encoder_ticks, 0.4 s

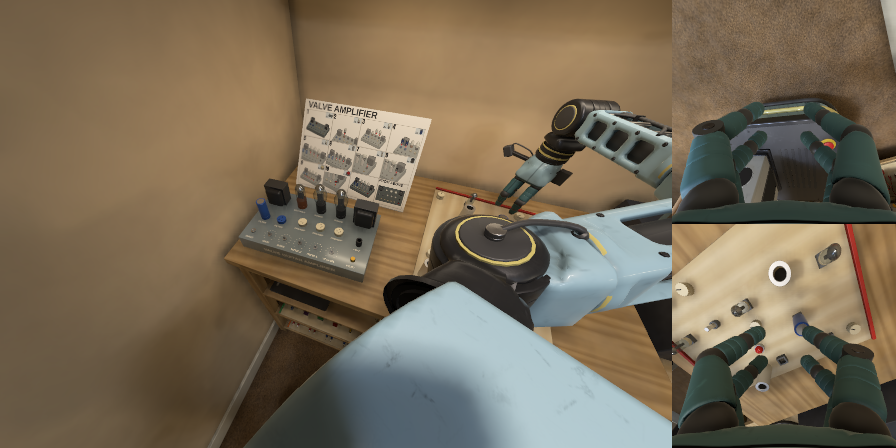R joints 77 138 -90 86 101 -82 47, 51 -695 977, 2 1 -100, -17 -98 -2, 37, tips 19 -27 131, 19 27 131, -19 27 131, -19 -27 131. L joints -1 30 -88 41 -151 13 50, 50 316 418, -10 0 -100, 98 -17 -10, 40, tips 19 28 131, 19 -28 131, -19 -28 131, -19 27 131. Torso joints 704. Base. Head -47 50. Camera 102 -58 1400, 44 -47 -77, -73 -68 0
2926,3624,1026,3028,3201,1110,2582,37,19,-27,131,19,27,131,-19,27,131,-19,-27,131,2042,2386,1049,2513,329,2196,2615,40,19,28,131,19,-28,131,-19,-28,131,-19,27,131,704,0,0,2048,1512,2618

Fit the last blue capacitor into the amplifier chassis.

2960,3590,928,2932,3186,1177,2640,38,19,-27,131,19,28,131,-19,27,132,-19,-27,132,2042,2386,1049,2513,330,2196,2615,40,19,28,131,19,-28,132,-19,-28,132,-19,28,132,704,0,0,2048,1512,2618
